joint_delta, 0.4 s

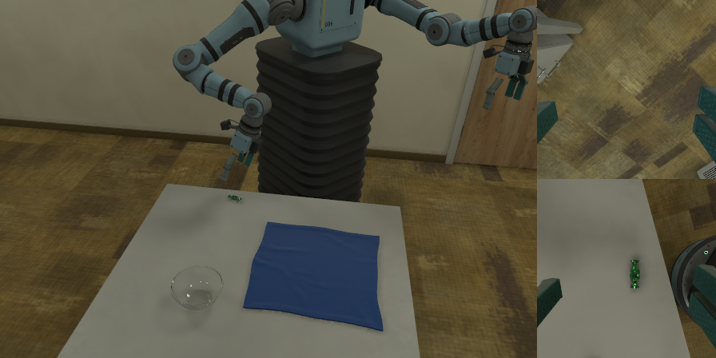R joints -33 59 121 42 -95 0, 141 -431 112, -23 -23 -95, -49 87 -10, 114. L joints 70 0 45 0 -115 0, 554 212 318, 0 0 -100, 0 100 0, 120. Torso joints 428. Camera 1122 -1004 834, -68 48 -55, 58 81 0

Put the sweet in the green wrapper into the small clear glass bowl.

R420515431516715475445
